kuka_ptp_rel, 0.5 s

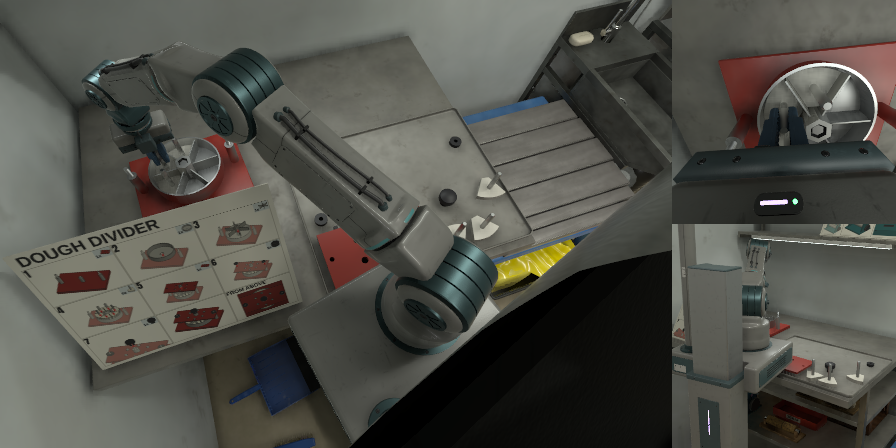R joints -22 63 9 57 -10 61 38, 667 302 79, 0 0 -100, -12 -99 0, 11. Torso joints 608. Base. Camera 14 224 809, 36 -24 -90, -51 -86 2

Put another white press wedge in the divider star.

PTP_REL {A1 0.02, A2 0.30, A3 0.05, A4 -0.20, A5 0.06, A6 -0.08, A7 -0.06}
GRIP(26.3)
